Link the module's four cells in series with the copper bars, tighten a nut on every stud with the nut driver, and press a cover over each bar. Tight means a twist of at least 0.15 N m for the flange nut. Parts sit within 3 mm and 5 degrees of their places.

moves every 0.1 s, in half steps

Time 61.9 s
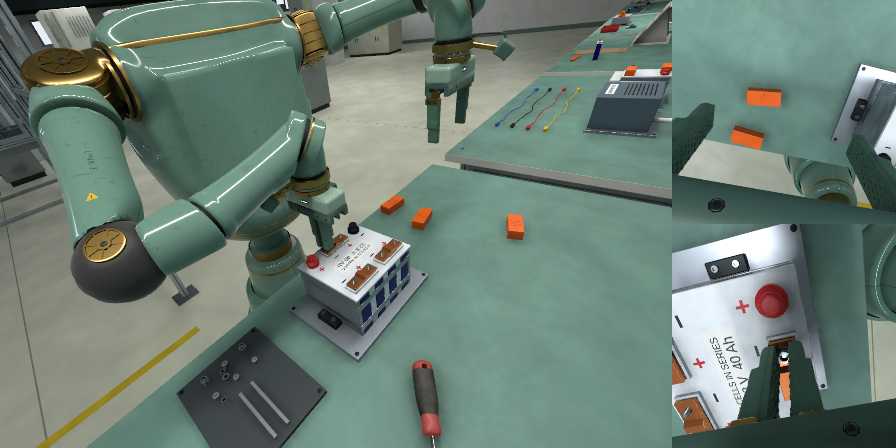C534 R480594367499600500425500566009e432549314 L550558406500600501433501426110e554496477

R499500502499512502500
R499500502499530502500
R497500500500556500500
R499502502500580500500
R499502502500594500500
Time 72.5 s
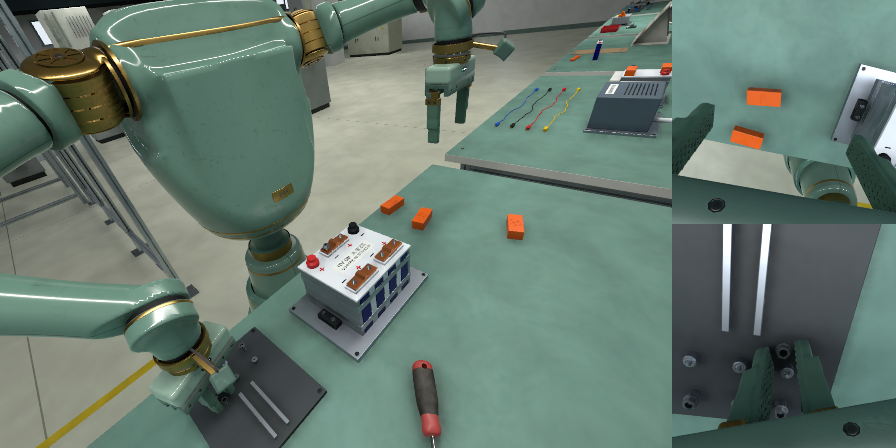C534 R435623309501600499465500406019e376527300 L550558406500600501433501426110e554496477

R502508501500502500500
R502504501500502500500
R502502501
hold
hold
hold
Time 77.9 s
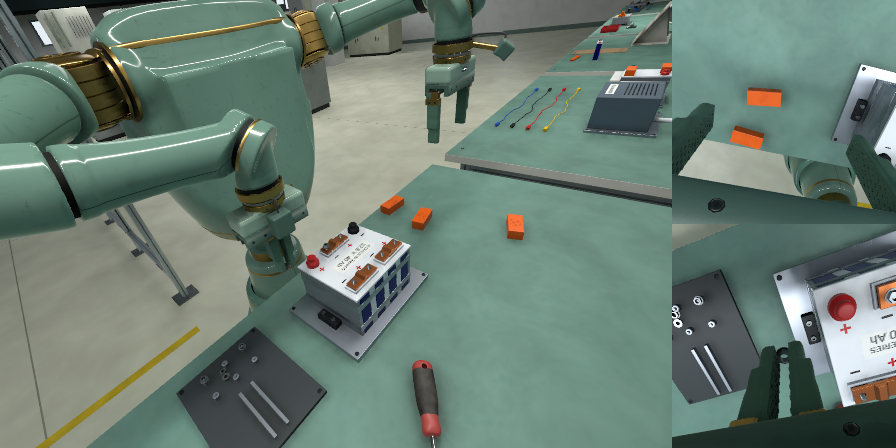C534 R466586349499600501569500572010e415517297 L550558406500600501433501426110e554496477

R531492536501440498500
R531492536501440498500
R530492538500438500500
R530490538500440500500
R530490538501440498500
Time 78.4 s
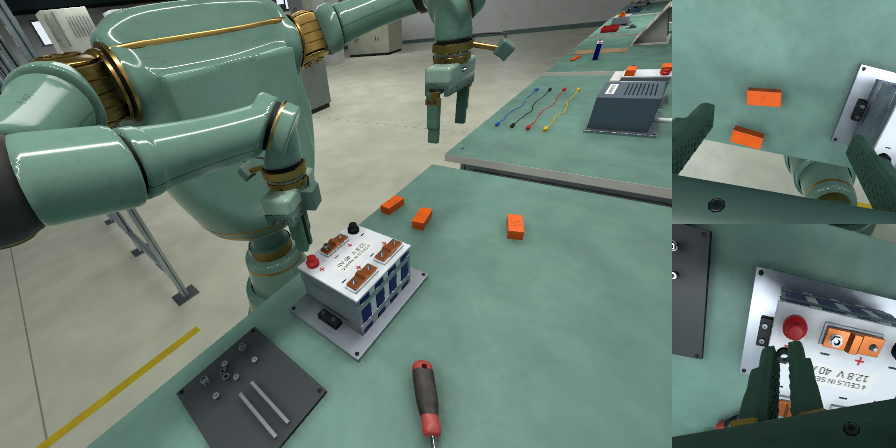C534 R474584358499600501521500598010e428518301 L550558406500600501433501426110e554496477

R530494538501438498500
R531496536500438500500
R530498538500440500500
R528502537498440499500
R527506534500440497500
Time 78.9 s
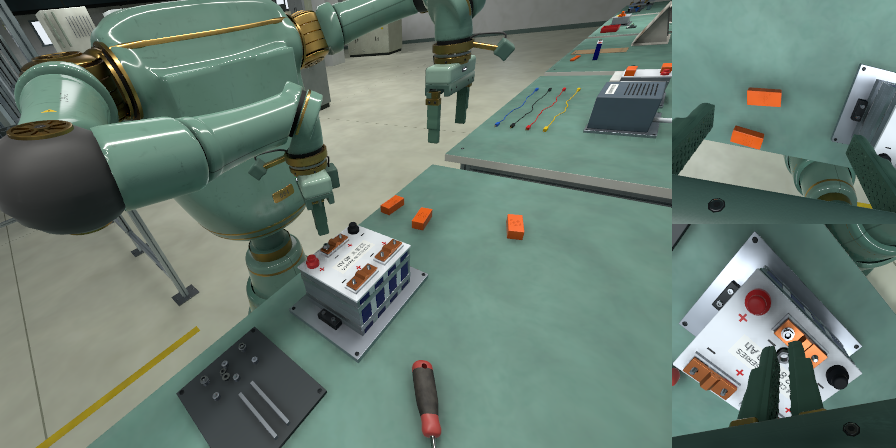C534 R481584368499600499466500594010e439521308 L550558406500600501433501426110e554496477

R526508533501438498500
R524510532500440500500
R524516529500444500500
R519524525501454498500
R510528514501472498500
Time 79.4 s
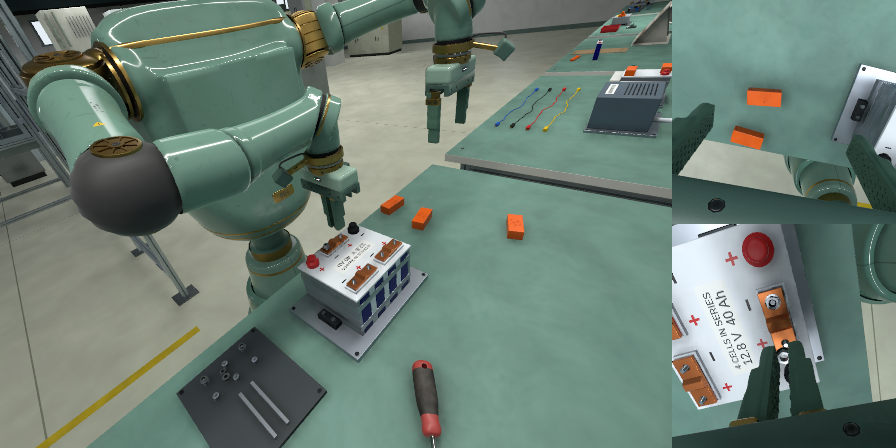C534 R487588375499600500426499568010e447527314 L550558406500600501433501426110e554496477

R503526507
R499516502
hold
hold
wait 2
R500500500
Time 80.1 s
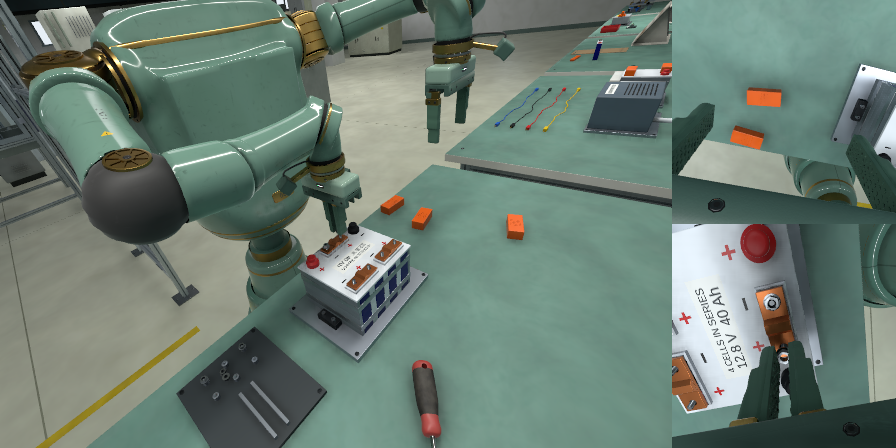C534 R487591375499600500425500566010e446530315 L550558406500600501433501426110e554496478

R500504500
R499506502
R499504502
R500504500
R500502500
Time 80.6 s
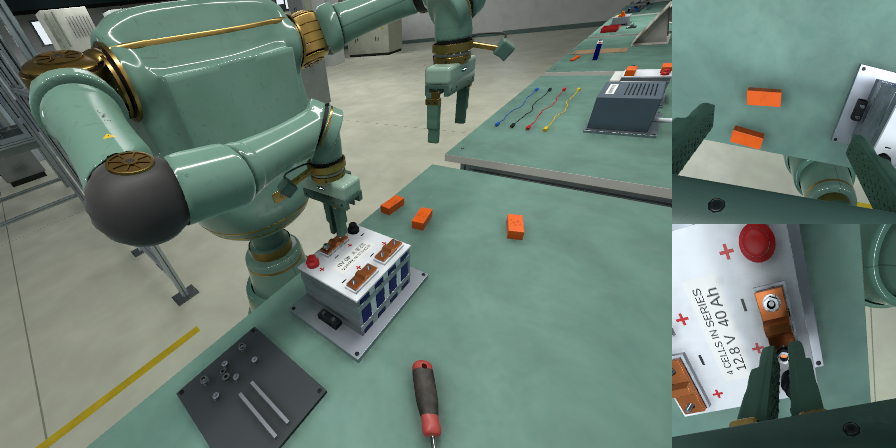C534 R487592375499600500425500566010e446531316 L550558406500600501433501426110e554496478

hold
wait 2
R499500502
R499502502
hold
R498502499
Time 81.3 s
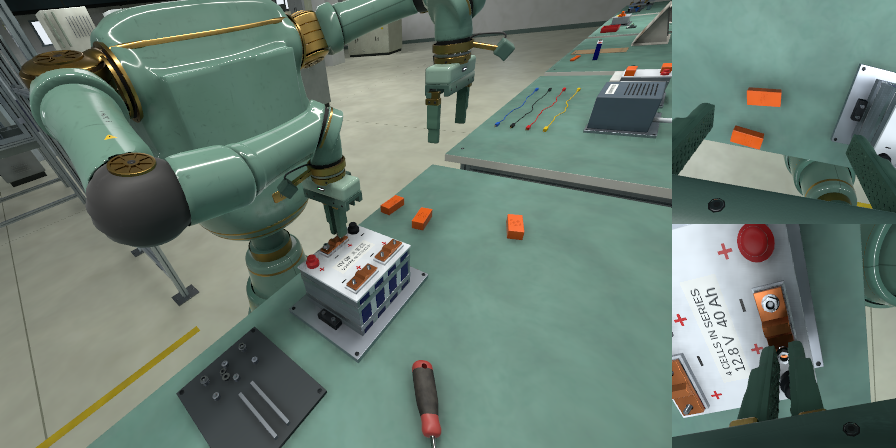C534 R487593375499600500425500566010e446532316 L550558406500600501433501426110e554496477

R500502500
R499502502
R499502502
hold
R497502500
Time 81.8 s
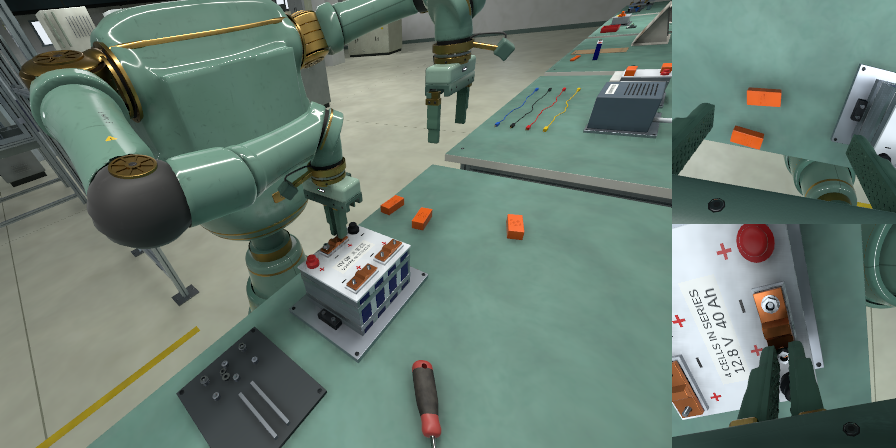C534 R487593375499600500425500566010e446532316 L550558406500600501433501426110e554496477

hold
R499502502
R499498502
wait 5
R499500502500506500500
R497500500500524500500
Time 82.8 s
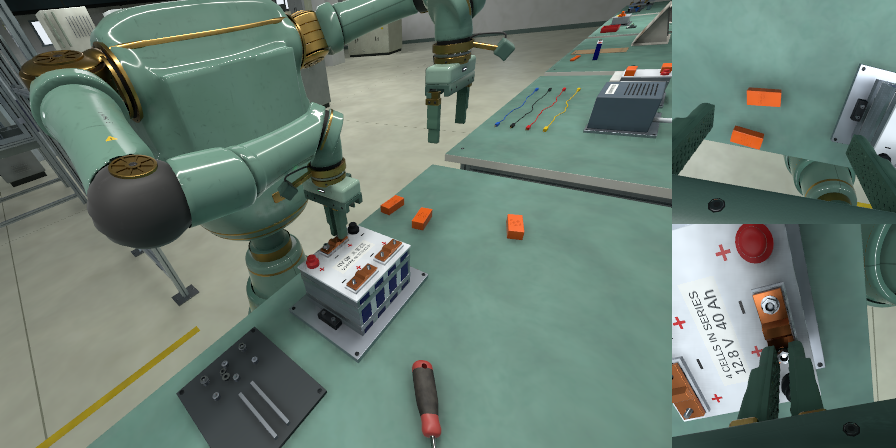C534 R487594375500600499428500569010e446532316 L550558406500600501433501426110e554496477

R497502500500548500500
R499504502500574500500
R498504503500592500500
R499502502502602501500
R498502503502608501500
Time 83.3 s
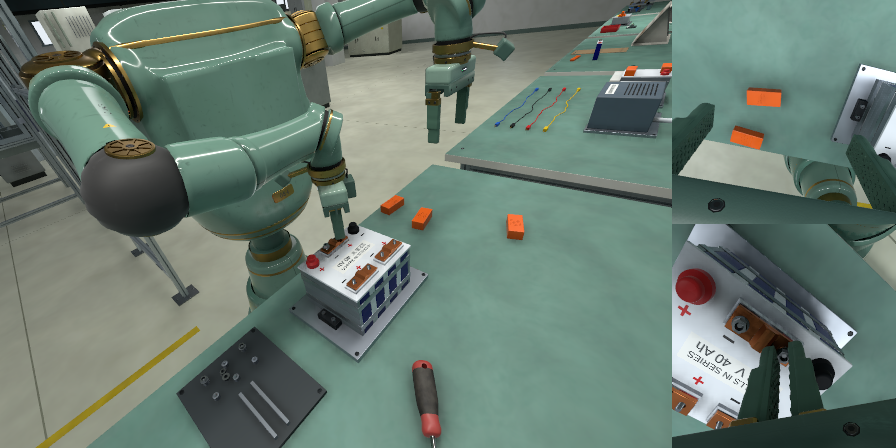C534 R487594376499600501493499600010e448528316 L550558406500600501433501426110e554496477

R498502503500610500500
R498502503500610500500
R499502502502610501500
R499500502502610501500
R499502502502610501500
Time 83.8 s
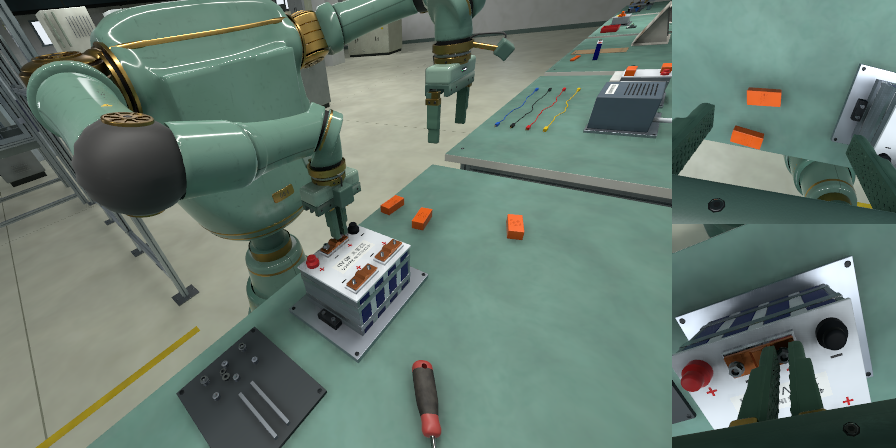C534 R488594376500600501579499561010e450522316 L550558406500600501433501426110e554496477

R499502502500608500500
R500500503499608502500
R499500502500608503500
R499502502502610501500
R499502502500610500500
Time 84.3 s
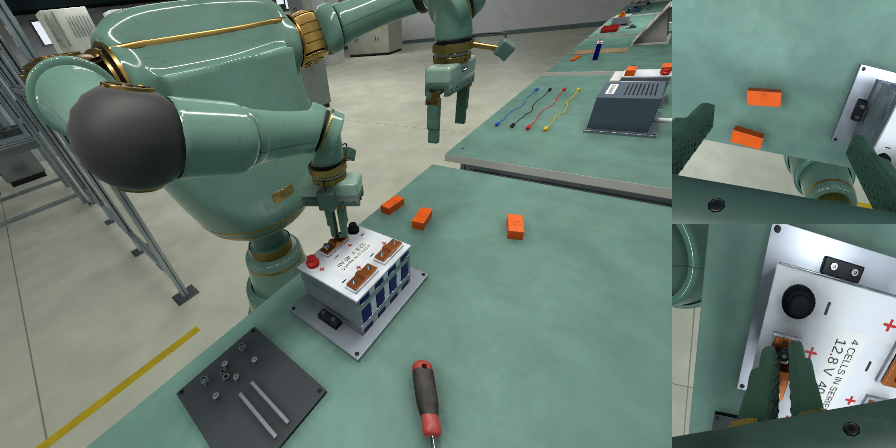C534 R489594376501600501594500467010e452517317 L550558406500600501433501426110e554496477

R499500502500608500500
R499500502500608500500
R499502502500608500500
R500502500502608501500
R500500500502608501500
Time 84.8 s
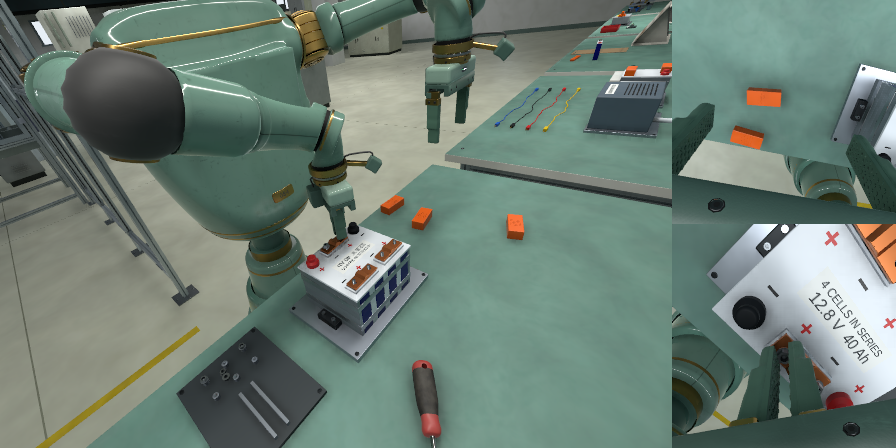C534 R489594375501600500526500403010e454510318 L550558406500600501433501426110e554496477

R499500502500608500500
R499500502500610500500
R499502502500610500500
R499500502500610500500
R497500500501602498500
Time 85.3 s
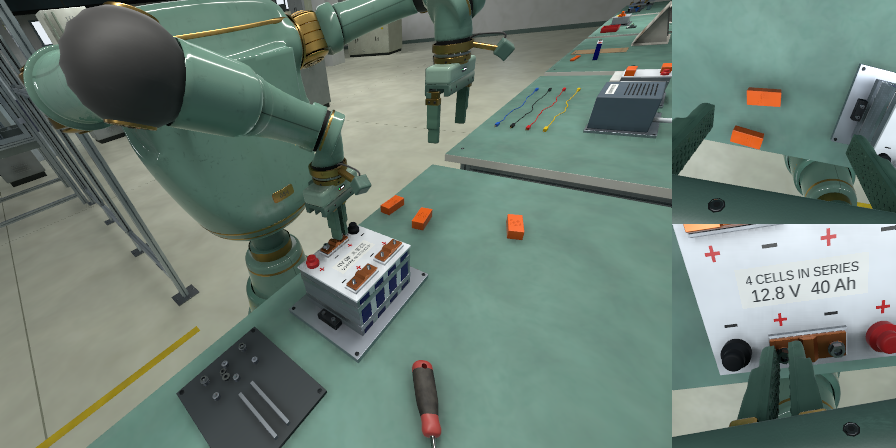C534 R488594374501600499434500425010e456504321 L550558406500600501433501426110e554496477

R497500500501590498500
R499502502500572500500
R499502502502554501500
R499500502502536501500
R499500502500518500500
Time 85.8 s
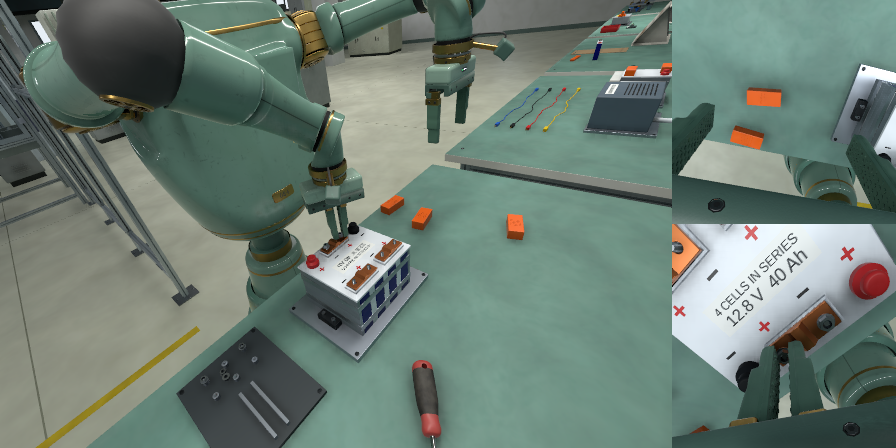C534 R487594374500600499405500468010e457500323 L550558406500600501433501426110e554496477

hold
hold
R499500502500500500510
hold
hold
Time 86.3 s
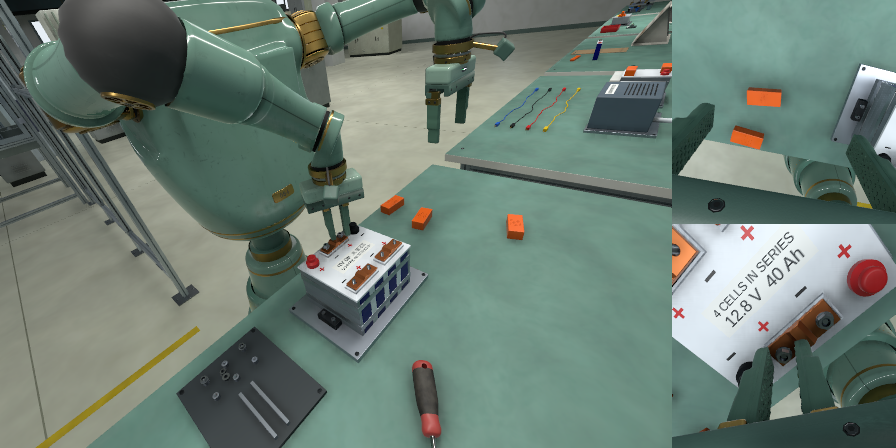C534 R487594375500600499405500469020e457500323 L550558406500600501433501426110e554496478

R500498500
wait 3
R498494499
R498488499500498500500
R498478499
R499472502
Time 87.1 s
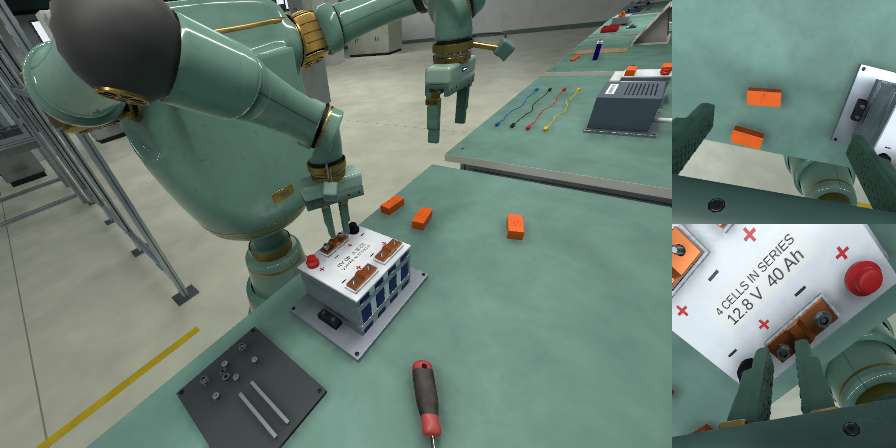C534 R487592374500600499405500468020e456498322 L550558406500600501433501426110e554496478

R499468502
R499468502
R500474500
R500482500
hold
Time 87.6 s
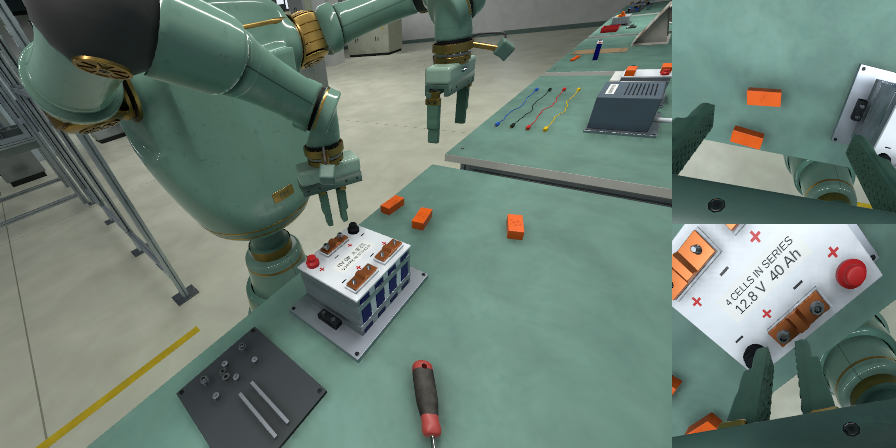C534 R487585374500600499405500468020e455493322 L550558406500600501433501426110e554496478

hold
hold
hold
R489500495500490500500
R479500485500480500500
R470500474500466500500
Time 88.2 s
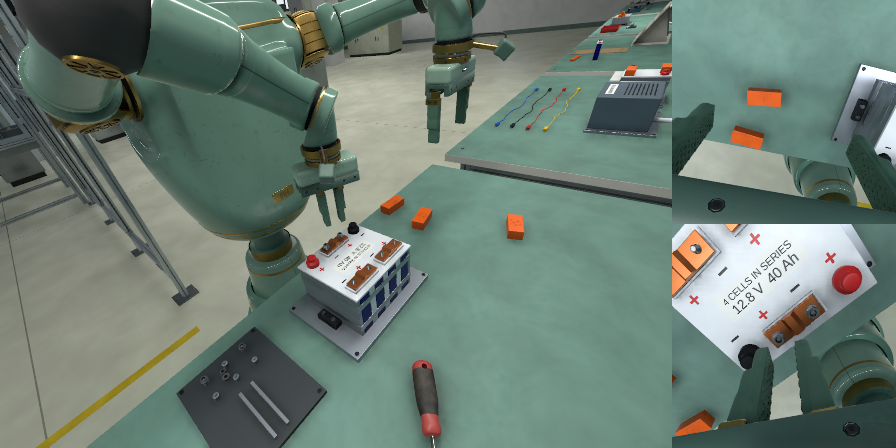C534 R485584373500600499408500462020e453493321 L550558406500600501433501426110e554496478

R464500467500458500500
R459500464500454500500
R458500463500454500500
R458500463500454500500
R458500466500454500500
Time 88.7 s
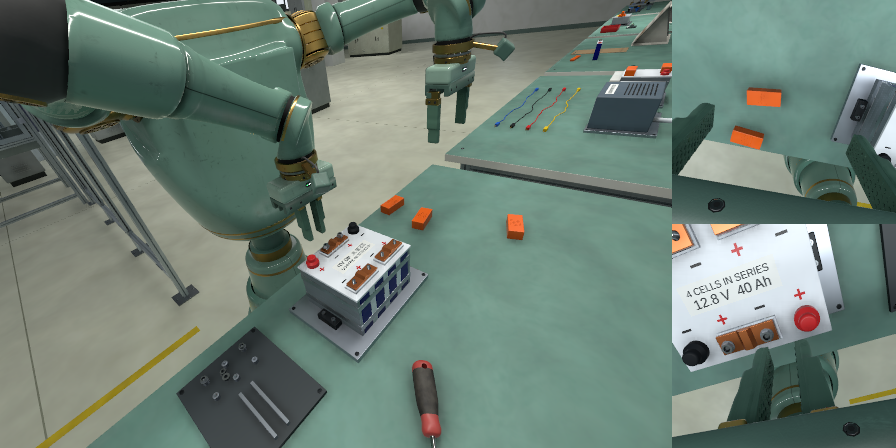C534 R477585365501600499427500432020e442495311 L550558406500600501433501426110e554496478

R458500466499454502500
R458500466499454502500
R457500464499452502500
R457500464500452500500
R457500464500454500500
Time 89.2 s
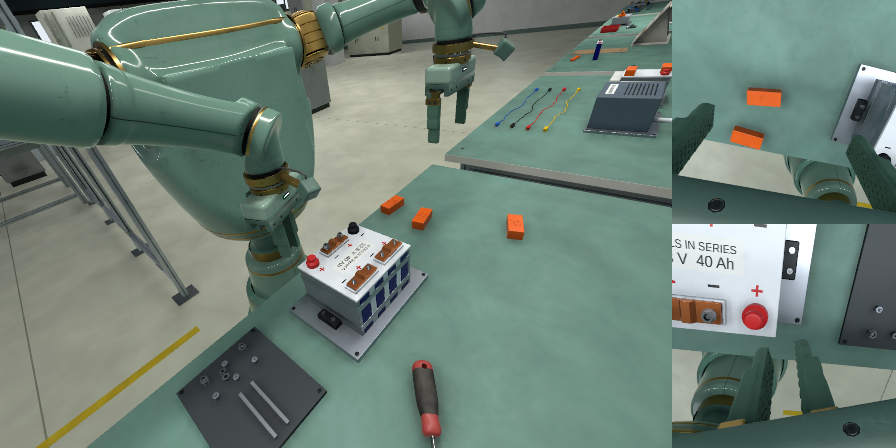C534 R465585354501600500466500406020e428497302 L550558406500600501433501426110e554496478

R457500464500454500500e437514475
R458502466499454502500 Le500500500
R460506470499454502500
R467508474498454499500
R467518477500454500500
